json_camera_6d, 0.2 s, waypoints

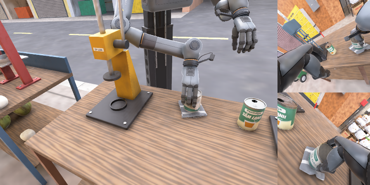R 241 22 709, 10 84 54, -30 54 -79, 68, tips 16 10 124, 28 99 126, 6 89 125, -16 89 121. L 453 -201 709, 8 90 44, 4 -44 90, 40, tips 17 -18 124, 26 -75 125, 6 -75 125, -15 -75 121. Camera 502, -10 -83 -55
{"right": {"position": [0.241, 0.022, 0.709], "rotation": [0.949, 0.079, -0.306, -0.298, 0.541, -0.786], "gripper": 0.068, "thumb": [0.016, 0.010, 0.124], "index": [0.028, 0.099, 0.126], "middle": [0.006, 0.089, 0.125], "ring": [-0.016, 0.089, 0.121]}, "left": {"position": [0.453, -0.201, 0.709], "rotation": [-0.996, 0.057, 0.075, 0.043, -0.441, 0.896], "gripper": 0.040, "thumb": [0.017, -0.018, 0.124], "index": [0.026, -0.075, 0.125], "middle": [0.006, -0.075, 0.125], "ring": [-0.015, -0.075, 0.121]}}

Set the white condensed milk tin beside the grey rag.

{"right": {"position": [0.242, 0.025, 0.712], "rotation": [0.949, 0.077, -0.306, -0.298, 0.541, -0.787], "gripper": 0.052, "thumb": [0.021, 0.048, 0.116], "index": [0.030, 0.090, 0.128], "middle": [0.005, 0.072, 0.123], "ring": [-0.017, 0.089, 0.121]}, "left": {"position": [0.452, -0.201, 0.709], "rotation": [-0.995, 0.058, 0.076, 0.043, -0.441, 0.897], "gripper": 0.040, "thumb": [0.017, -0.018, 0.124], "index": [0.026, -0.075, 0.125], "middle": [0.006, -0.076, 0.125], "ring": [-0.016, -0.076, 0.121]}}
